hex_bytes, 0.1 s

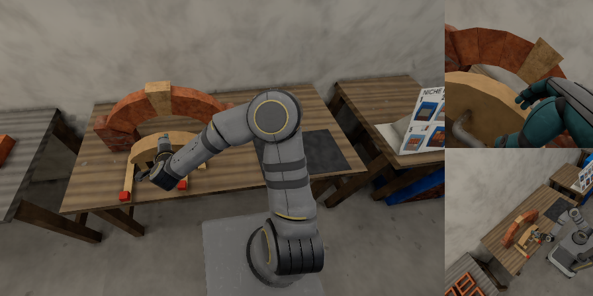R -205 581 394, -19 91 37, -11 -39 91, 54, tips 12 6 105, 18 73 105, 4 72 105. Base. Head -8 55. Camera 771, 0 82 57, 100 0 0

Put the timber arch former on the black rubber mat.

80F8C07A98E68C08190007FF7E17F48008117F580081F801800800800800800
